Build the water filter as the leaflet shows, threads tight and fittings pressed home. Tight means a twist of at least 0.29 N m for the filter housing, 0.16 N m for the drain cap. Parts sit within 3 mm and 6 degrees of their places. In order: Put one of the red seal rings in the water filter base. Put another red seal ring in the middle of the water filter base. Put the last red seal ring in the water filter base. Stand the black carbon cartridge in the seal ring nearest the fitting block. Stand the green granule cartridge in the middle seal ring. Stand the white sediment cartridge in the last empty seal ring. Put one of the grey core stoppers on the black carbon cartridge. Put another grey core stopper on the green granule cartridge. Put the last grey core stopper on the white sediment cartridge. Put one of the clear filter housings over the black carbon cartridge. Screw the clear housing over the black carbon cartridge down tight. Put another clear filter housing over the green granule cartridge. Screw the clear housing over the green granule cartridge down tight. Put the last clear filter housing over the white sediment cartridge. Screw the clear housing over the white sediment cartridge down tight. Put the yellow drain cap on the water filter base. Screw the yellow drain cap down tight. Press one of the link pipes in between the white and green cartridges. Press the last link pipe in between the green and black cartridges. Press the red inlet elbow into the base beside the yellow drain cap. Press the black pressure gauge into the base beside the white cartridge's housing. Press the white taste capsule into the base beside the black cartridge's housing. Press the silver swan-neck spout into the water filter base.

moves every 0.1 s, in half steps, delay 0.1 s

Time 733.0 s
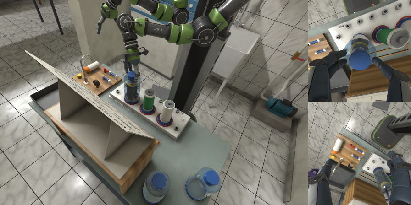C549 R452610473500600500600500501126t500425645i512574646m488574646e548582496 L488629406499600500552500415060t500539645i512462647m488462647e566571422

L503498500t500496500i500504500m500504500
Lt500495500i500505500m500505500
Li500505500m500505500
Lt500495500i500505500m500505500
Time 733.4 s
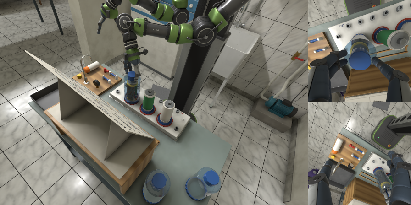C549 R452610473500600500600500501126t500425645i512574646m488574646e548582496 L488629406500600500554500416055t500536645i512464647m488464647e565570422

Lt500495500i500505500m500505500
Li500505500m500505500
Lt500499500i500505500m500505500
Lt500501500i500505500m500505500
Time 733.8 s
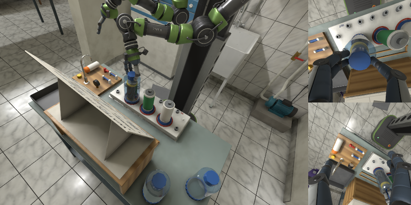C549 R452610473500600500600500501126t500425645i512574646m488574646e548582496 L488629406500600500554500416045t500532645i512470647m488470647e565570422

L501498501500502500500i500502500m500501500
L503500500500508500500t500494499i500504499m500504499
L503500500500516500500t500487497i500507498m500507498
L504500501500526500500t500483496i500511497m500511497
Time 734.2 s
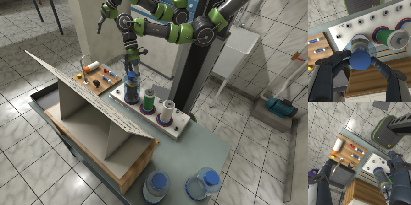C549 R452610473500600500600500501126t500425645i512574646m488574646e548582496 L488629406500600500553500415043t500532645i512472647m488472647e565570422

L504500501500536500500
L503500503500550500500t500484496i500512497m500512497
L503500503500564500500
L503498503500574500500t500485496
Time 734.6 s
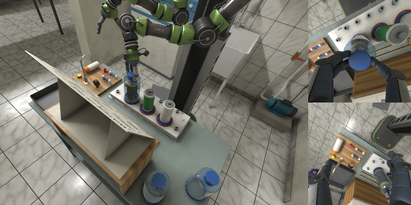C549 R452610473500600500600500501126t500425645i512574646m488574646e548582496 L488629406500600500538500407040t500530645i512473646m488473646e568572423

L504498501500580500500m500511497
L504498501499582501500
L504498501499584501500
L504498501500584503500
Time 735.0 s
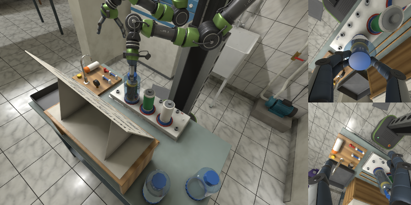C549 R452610473500600500600500501126t500425645i512574646m488574646e548582496 L488629406500600500498500400040t500530645i512473646m488473646e575575423

L504498501501584501500
L503498500501582501500
L503498500499582501500
L503498500499582501500
